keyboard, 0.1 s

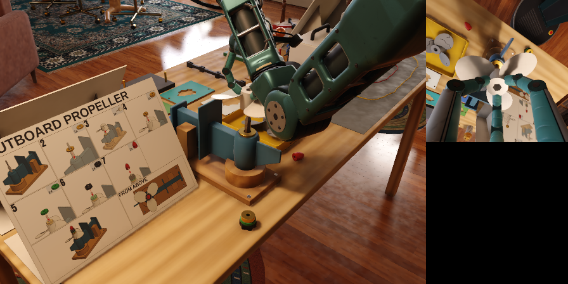R 85 405 832, 0 100 0, -66 0 -75, 30, tips 0 -23 152, 20 12 151, -21 12 152. Base. Camera 674, 0 55 83, 100 0 0

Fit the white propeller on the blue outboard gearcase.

> f3 e1 x15
